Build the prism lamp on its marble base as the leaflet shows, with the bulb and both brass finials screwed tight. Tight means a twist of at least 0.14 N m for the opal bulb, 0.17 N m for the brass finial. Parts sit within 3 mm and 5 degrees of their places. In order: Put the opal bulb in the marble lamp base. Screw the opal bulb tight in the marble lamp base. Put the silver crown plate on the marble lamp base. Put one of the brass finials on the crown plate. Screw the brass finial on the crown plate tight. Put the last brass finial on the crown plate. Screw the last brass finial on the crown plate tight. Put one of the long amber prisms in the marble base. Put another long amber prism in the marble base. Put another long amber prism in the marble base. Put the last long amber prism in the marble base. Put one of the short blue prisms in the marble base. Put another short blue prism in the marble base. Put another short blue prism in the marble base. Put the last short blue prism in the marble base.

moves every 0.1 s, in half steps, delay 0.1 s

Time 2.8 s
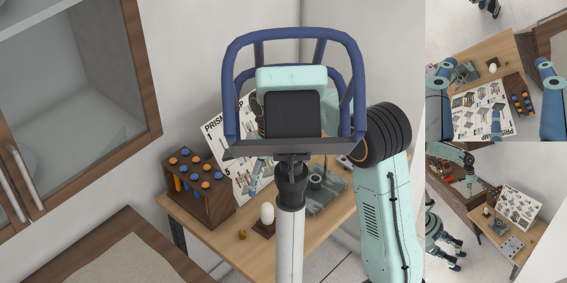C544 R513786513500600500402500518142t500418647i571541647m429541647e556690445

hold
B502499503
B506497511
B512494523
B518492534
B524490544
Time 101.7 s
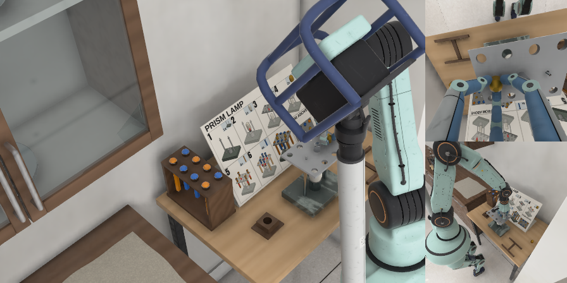C544 R560814572500600500400500494018t500483646i515508647m486510646e574690512

R502498502500614500500
R502500502500612500500
R502498502500612500500
R502498502500610500500
R502500502500610500500i481494490m514488491
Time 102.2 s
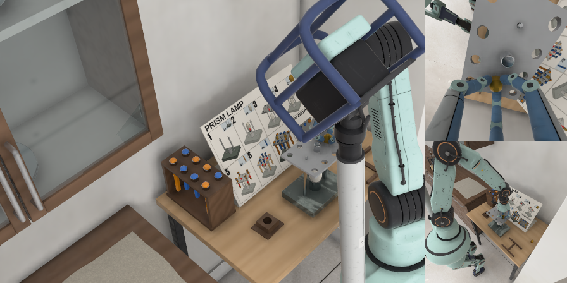C544 R560814572500600500454499589018t500483646i515508647m486510646e574690511

R502498500500612500500
R504498500500610500500
R504498500500610500500
R502498500500610500500
R502498498500612500500
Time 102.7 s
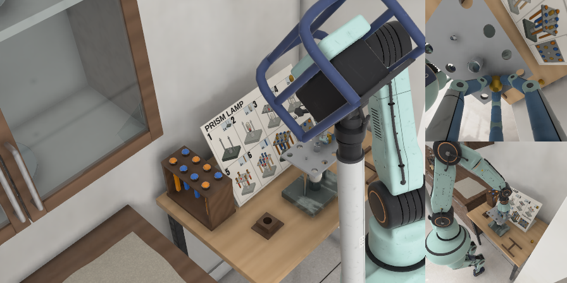C544 R560814572500600500553500585018t500483646i515508647m485509646e574690511

R502498498500612500500
R502498498500612500500
R502498498500610500500
R502498498500610500500
R502498498498612500500
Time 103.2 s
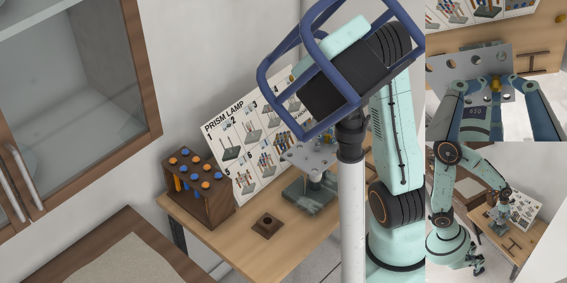C544 R560814573500600500600500497018t500483646i514508646m485509646e574690512

R502498498498610500500
R502498498500602500500
R500498498500564500500
R500498498500524500500
hold
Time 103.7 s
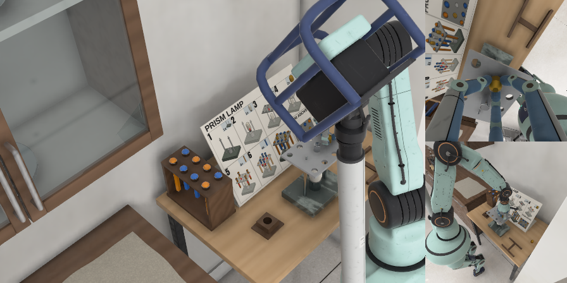C544 R560814572500600499560500420018t500483646i514509646m484508646e574691512

hold
R500496498500496500500t500509496i487495494m512493494
R500492500500488500500t500503499i496498498m504497498
R498488500500474500500t500499500i501501500m499501500
R498486500500456500500t500497500i503502500m498502500
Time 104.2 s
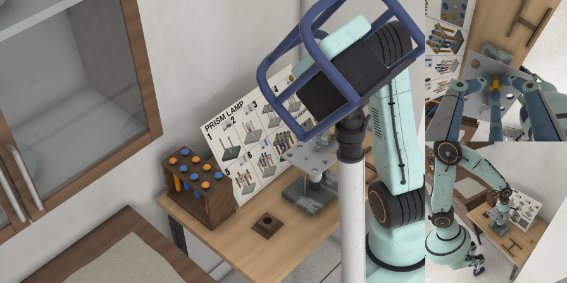C544 R560814572500600499561499421019t500482647i514509647m484508647e574690512

R500486498500426500500t500496499i504502499m497502499
R500490498500400500500t500495499i505502499m497503499
R500496500500390500500t500497500i504502500m497502500
R500500500500388500500m499501500
R500500500500386500500
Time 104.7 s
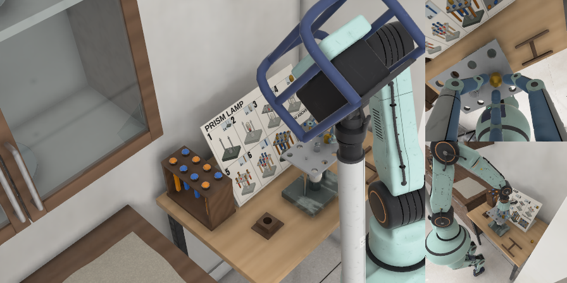C544 R560811572501600500598499482031t500477646i519512646m480512646e574690510

R500500500500388500500
R500500500500386500500
R500500500500386500500
R500500500500386500500
R500500500500386500500
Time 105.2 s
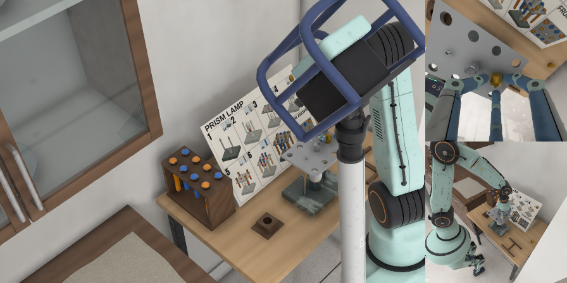C544 R560811572501600501563499578031t500476646i520512646m479512646e574689509

R500500500500386500500
R502500500500386500500
R502500500500388500500
R500500500500386500500
R500500500500386498500
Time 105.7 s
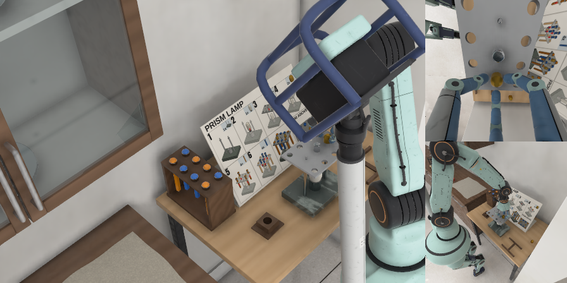C544 R561811572500600501462499592031t500476646i520512646m479512646e575689509

R500500502500386498500
R500500502500386500500
R500500500500388500500
R500500500500386500500
R500500500500386500500
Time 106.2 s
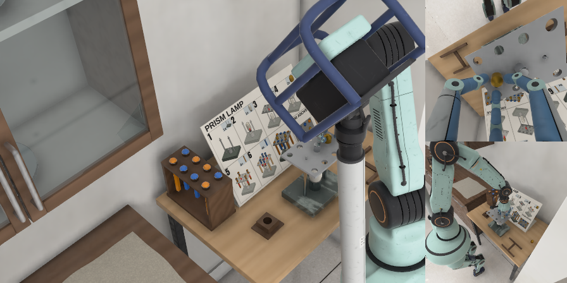C544 R561811572499600501401499511031t500476646i520512646m479512646e575689509

R500500500500384500500
R498500500500386498500
R498502498500388498500
R500506498500394500500
R502510500500420500500
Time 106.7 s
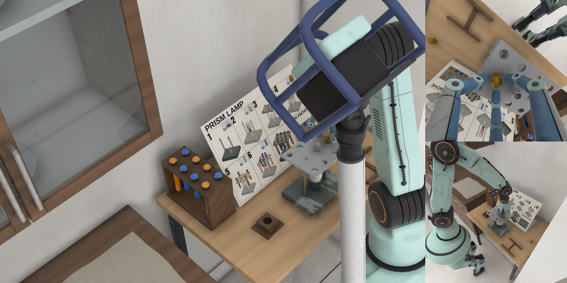C544 R560811572500600500443500418031t500476646i520512646m479512646e574690510

R502510500500448500500
R500508500500468500500
R500506500500482500500
hold
hold
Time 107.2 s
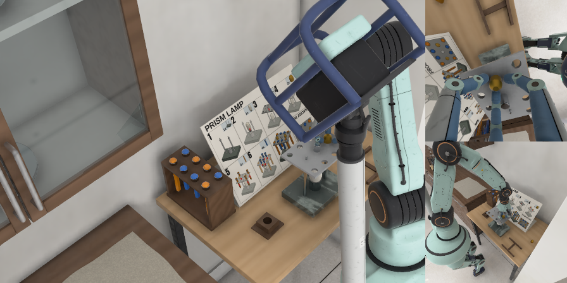C544 R560813572500600499487499401031t500476646i520512646m479512646e574690511

hold
Rt500505500i497497500m504498500
R500500500500502500500
Rt500505500i496498500m504498500
R500500500500502500500t500505500i496498500m504498500
R500500500500506500500t500499500i496498500m500500499
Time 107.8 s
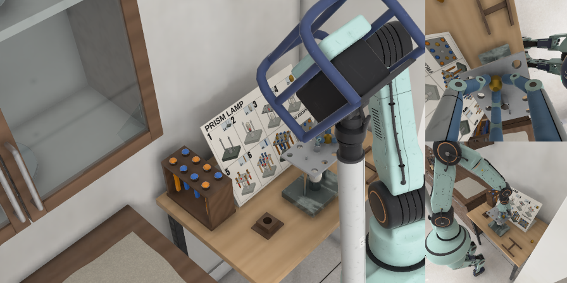C544 R560813572500600499487499401025t500480647i518510646m482510647e574690511

R500502500500508500500t500499500i496498500
R500502500500512500500t500504498i497498498m505497498
R500500502500522500500t500510496i491495495m511493495
R500500502500556500500
R500500500500592500500t500509497i489495495m511492495
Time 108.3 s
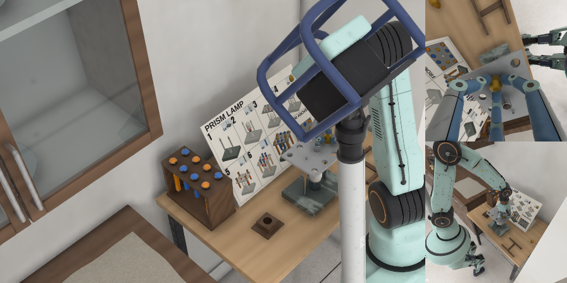C544 R560814572500600499476499403020t500482646i515508646m484510646e574690512

R500500500500608500500t500509496i487494493m512491494
R500498500500612500500t500511495i486493492m514490492
R500500502500610500500t500512494i484492491m515489491
R500500502500610500500m516489491
R500498502500610500500i483492491
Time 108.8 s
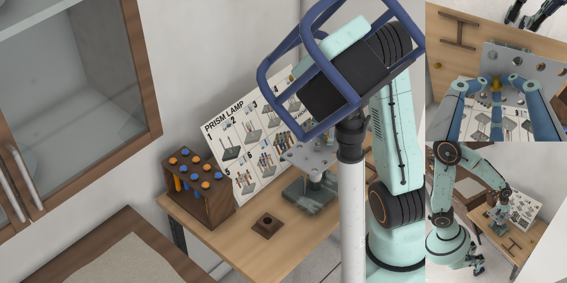C544 R560814572499600500407499464019t500484646i515508646m485511646e574690512

R500498502500610500500i483493491
R500498502500612500500
R500498502500610500500i483495491m515488491
R500498502500612498500
R502498502502612498500
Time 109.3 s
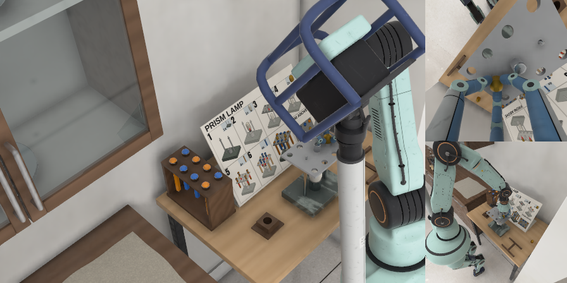C544 R560814572499600500421500562018t500484646i516507646m486511646e574690512

R502498502502612500500
R502498502500612500500
R502498502500610500500
R502498500500610500500
R504498500500610500500
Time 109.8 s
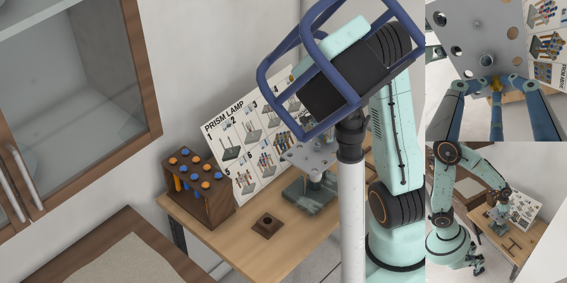C544 R560814572500600500515500599018t500483646i516507646m486510646e574690511

R504498500500610500500t501512494i482495491m514488491
R502498500500610500500
R502498498500612500500
R502498498500610500500
R502498498500610500500
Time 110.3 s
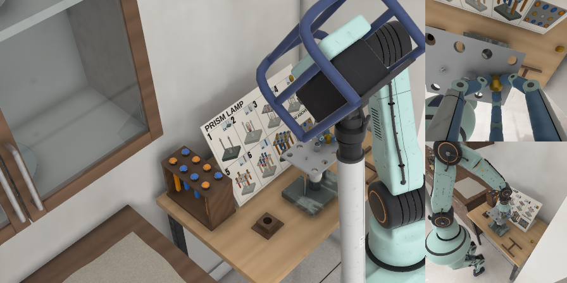C544 R560814572500600500588500547018t500483646i515508646m485510646e574690512

R502498498498612500500
R502496498498610500500
R500496498500610500500
R500498498500604500500t501513494i483496492m515489491
R500496498500566500500
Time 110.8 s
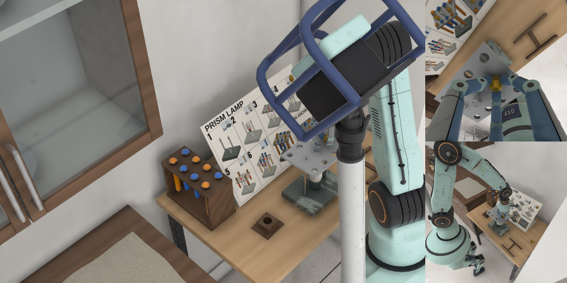C544 R560814573500600500580500439018t500483646i515508646m485509646e574690512

hold
R500498500500504500500
hold
hold
hold
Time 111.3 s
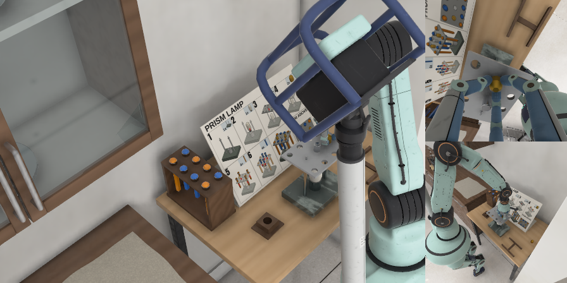C544 R560814573500600500558500419018t500483646i514509646m485510646e574691512

Rt501512494m517489490
R498496498
R498494498
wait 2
R500494498500496500500t501506497i491497496m509494495
R500490498500490500500t500499500i499500500m501500500
R500486498500474500500t500498500i502501500m498501500
R500484498500456500500t500497500i503502500m497502500
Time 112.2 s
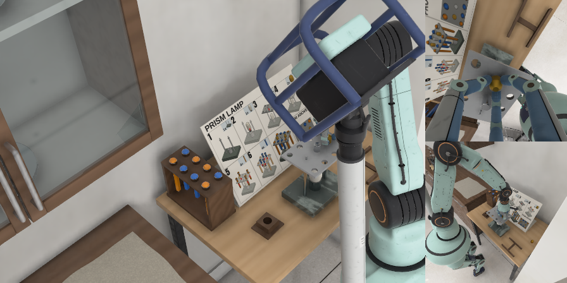C544 R560814572500600500561500421021t500482647i515509646m484510647e574690511

R500488498500426500500t500497499i504502499m497502499
R500494500500398500500i503502500
R500498502500388500500t500497500i502501500m498501500
R500498500500384500500i502501501
R500500500500382500500
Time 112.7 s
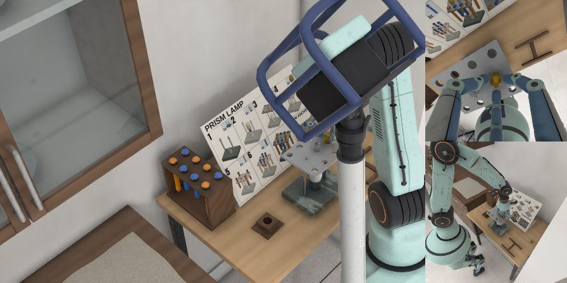C544 R560811572500600500599500483029t500478646i519511646m480512646e574690510

R498500500500384500500
R500500502500384500500
R500500502500384500500
R500502500500384500500
R500502500500382500500
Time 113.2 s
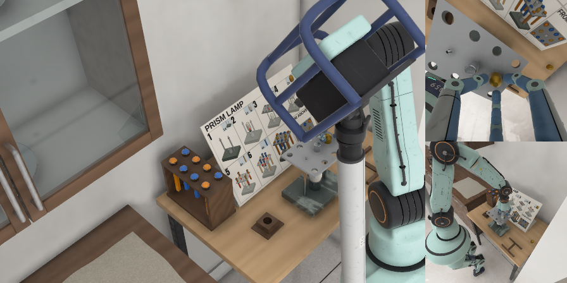C544 R560811573500600501560499580031t500476646i520512647m480512646e574689509

R500500500500384498500
R500498500500384498500
R500500498500384500500
R502500500500384500500
R502500500500384500500
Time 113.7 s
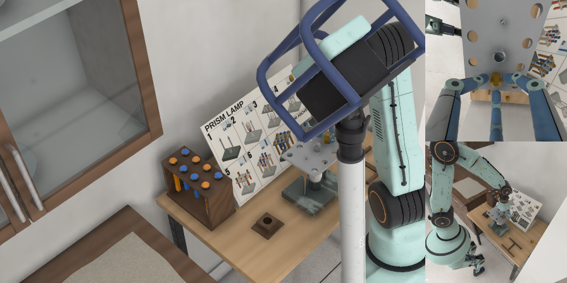C544 R560811572500600501466499594031t500476646i520512647m480512646e574689509

R500500500500384500500
R500500500500382500500
R500500500500384498500
R500500500500384498500
R500500500500384500500
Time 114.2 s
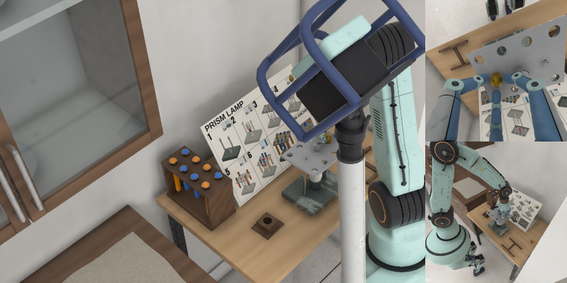C544 R560811572499600500400499502031t500476646i520512647m480512646e574689509

R500502500500384500500
R500506500500390500500
R500510500500416500500
R500512500500448500500
R500510498500470500500
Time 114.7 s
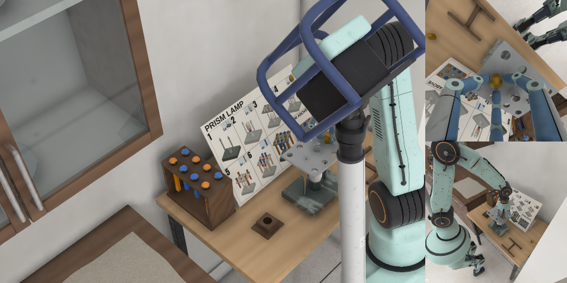C544 R560812572499600500444499417031t500476646i520512647m480512646e574690511

R500506500500482500500
hold
hold
hold
hold
hold
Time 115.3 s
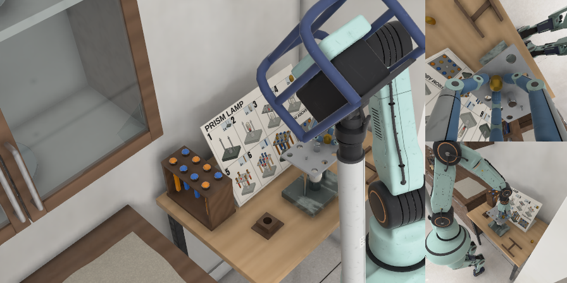C544 R560814572499600500457499410031t500476646i520512647m480512646e574690512

R500502500
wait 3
Rt500504500i496497500m503497500
R498498500
R498498500500502500500t500504500i495497500m504498500
R500500500500504500500t500504500i495497499m504498500
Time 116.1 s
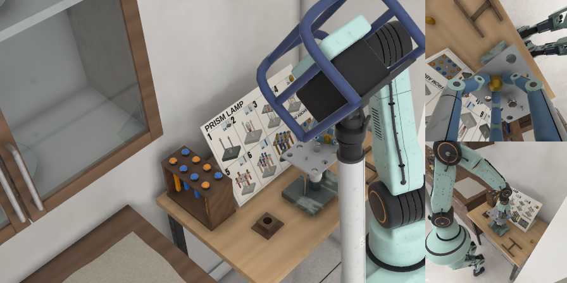C544 R560814572499600500457499410026t500479646i518510647m482510646e574690512

R500500500500504500500t500504500i499500499m504498500
R500500500500506500500t500502499i496498498m503498499
R500500500500512500500t500506497i490494495m508495495
R500500500500524500500t500508495i486492493m511493493
R500500500500558500500t500508496i487493494
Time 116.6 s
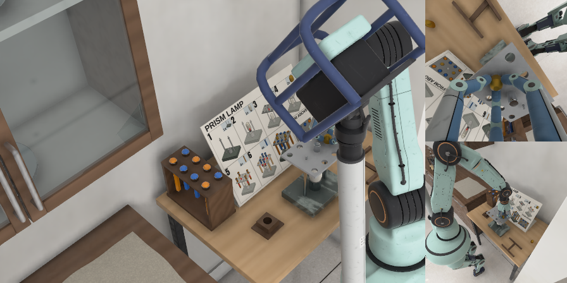C544 R560814572499600500452499413021t500482646i516509647m484509647e574690512

R500498500500594500500m510494495
R500498500500610500500t500508497i487494494m510494495
R500498500500614500500t500509496i485493493m512493494
R500498500500614500500t500511495i484492491m514492492
R500498500500614500500i483492491m514491492
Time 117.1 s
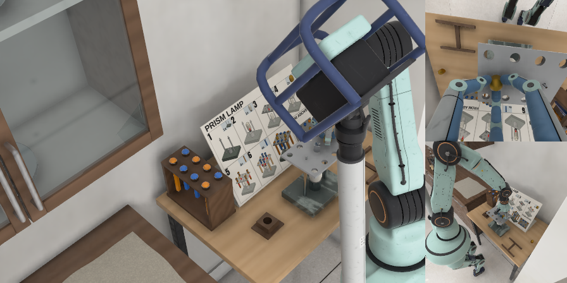C544 R560814572499600500406499466019t500482646i515508646m485509646e574690511

R500498500500614500500
R500498500500614500500
R500498500500616500500t500507497i488495494m509494495
R502498500500616500500t500509496i487494493m511494494
R502498500500612500500t500510495i485493492m513493493
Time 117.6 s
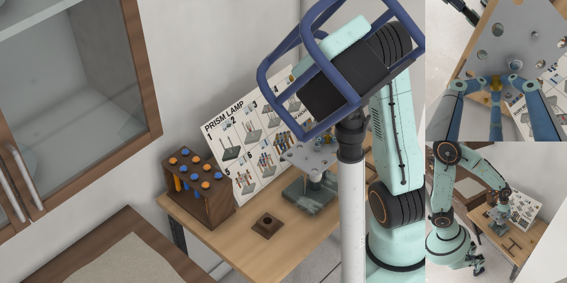C544 R560814572500600501433500574019t500482646i515508646m485508646e574690511

R500498498500616500500t500511495i483491491m514492492
R500498500500616500500m514491492
R500498500500614500500
R500498500500614500500
R500498500502614500500
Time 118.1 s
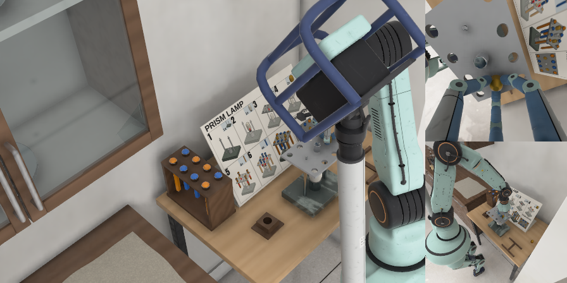C544 R560814572501600500533500594019t500483646i515508646m485508646e574690512

R502496500502612500500
R502496500500612500500
R500498500500604500500
R500498500500588500500
R500496500502572500500t500510496i486494493m511493494
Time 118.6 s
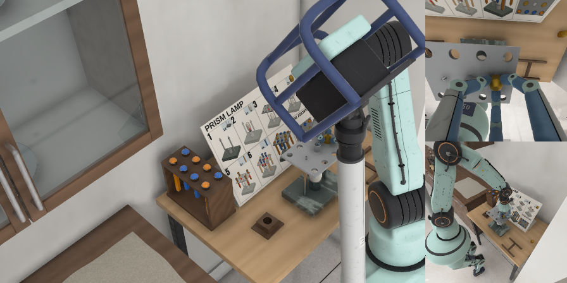C544 R560814572501600500598499520018t500482646i515508646m485508646e574691512

R500496502502558500500t500508497i488496494m508494496
R502498502500534500500
R502498500t500509496i486495493m510492494
Ri487497494m510491494
Rt500510495i486496493m511490493
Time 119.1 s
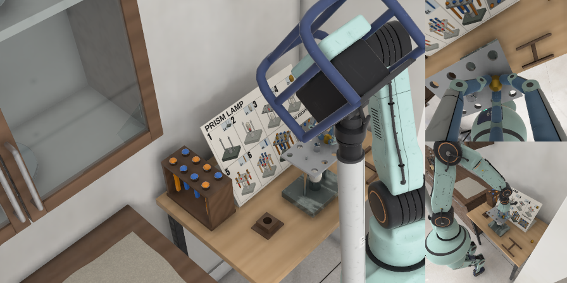C544 R560814573500600500597500477019t500482646i515507646m485510646e574691512

Rt500508497i488497495m509492495
R500498500500496500500t500503499i496499499m503497499
R502496500500488500500t500499500i501501500m499501500
R502496500500462500500t500497500i503501500m497502500
R500498500500434500500t500496499i504502499m496502499
R500500498500420500500
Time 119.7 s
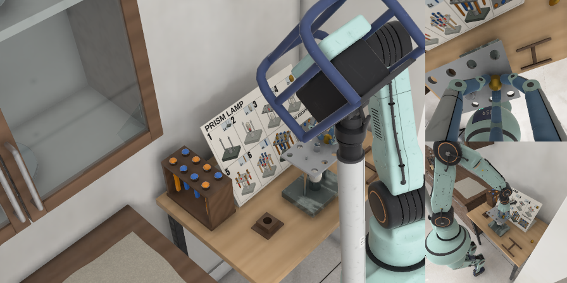C544 R560813573500600500600500491024t500479647i517508647m483511647e574690512

R500502498500424500500t500498500i503502500m498501500
R500504500500446500500i502502501
R500506500500474500500i501502501
R500504500500490500500m499500500
Ri500501500
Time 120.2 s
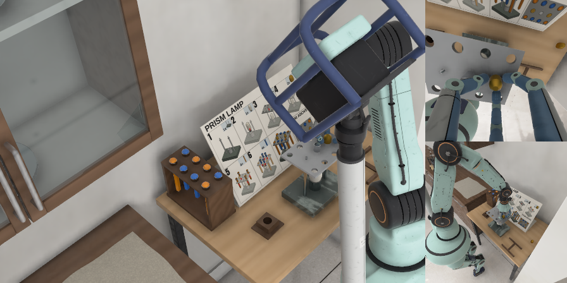C544 R560814572501600500590499544031t500477646i520510647m480512646e574691512

hold
hold
Rt500504501i495498500m503498501
hold
Rt500505500i495497500m504497500
Rt500506500i495497500m505497500
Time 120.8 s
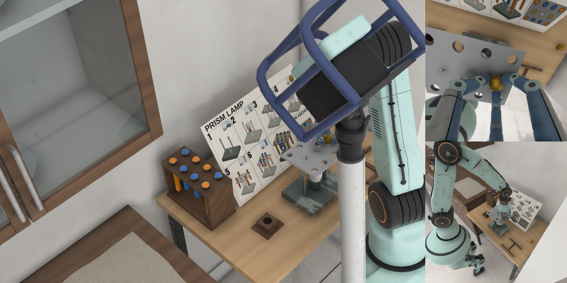C544 R560814572501600500589499545025t500479647i517510647m482511647e574691512

Rt500501499i499499499m505497499
Rm505497500
Rt500507497i493496496m505497497
R498500502500502500500t500514495i485491493m512493493
R498500502500508500500t500516494i482490491m515492491
R498498502500514500500i483490491m515491491
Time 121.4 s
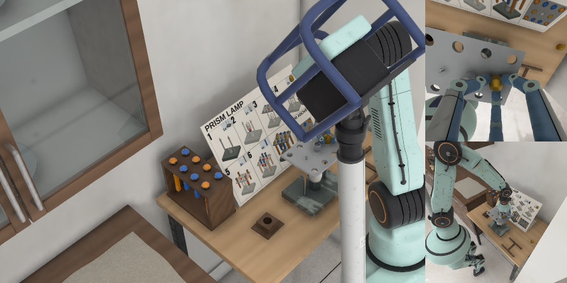C544 R560814572501600500590500544019t500482647i515509646m485509647e574691512

R500498500500526500500
R500498500500540500500m515490491
R500498500500548500500m515489491
R500498500500552500500t500515493i480491489m516487489
R500498498500552500500t500516492i477491488m517484488
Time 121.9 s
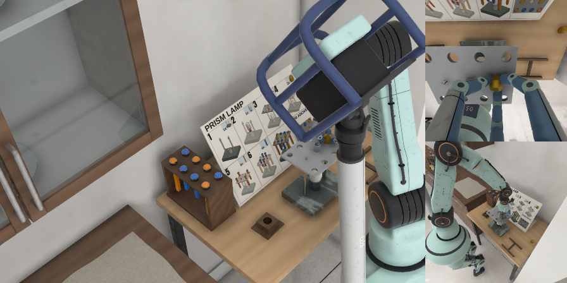C544 R560814572500600500598500518018t500483647i516507647m487511647e574691512

R500500500500552500500t500518491i475491486m518482486
R500500500500554500500
R500498500500552500500i474492486m516480487
R500498500500540500500i474493486m515479487
R500498500500520498500
